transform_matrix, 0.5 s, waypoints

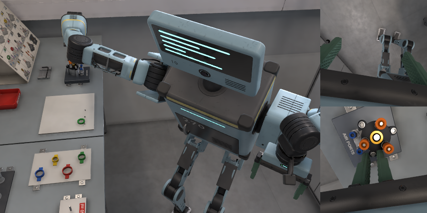R -2 -787 86, 20 4 -98, 56 -82 8, 13. L 319 292 244, 0 0 -100, 0 -100 0, 110. Base. Camera 909 260 951, -65 -38 -66, -53 85 3
right matrix: 0.804 0.560 0.200 -0.002 0.565 -0.824 0.036 -0.787 0.185 0.084 -0.979 0.086; gripper: 0.013
left matrix: 1.000 0.000 0.000 0.319 0.000 -1.000 0.000 0.292 0.000 0.000 -1.000 0.244; gripper: 0.110
base: 0.000 0.000 0.000

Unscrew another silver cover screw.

right matrix: 0.929 -0.310 0.199 -0.003 -0.324 -0.946 0.036 -0.783 0.177 -0.098 -0.979 0.086; gripper: 0.000
